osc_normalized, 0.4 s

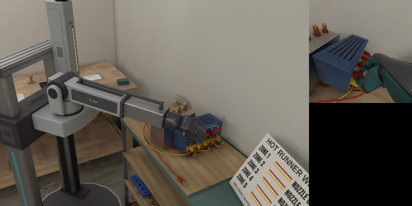R 699 145 969, -30 22 -93, 59 81 0, 0, tips 14 40 120, 15 64 122, 7 32 71, -8 28 64, -17 30 56. Base. Camera 1029 -1101 1884, -35 80 -48, 91 41 1

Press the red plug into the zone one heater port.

[0.038, -0.003, 0.004, 0.000, 0.000, 0.000, 1.00, -0.051, -0.224, 0.149, -0.053, 0.272, 0.133, 0.000, 0.001, 0.006, -0.002, -0.001, 0.007, 0.000, 0.000, 0.000, 0.000, 0.000, 0.000]
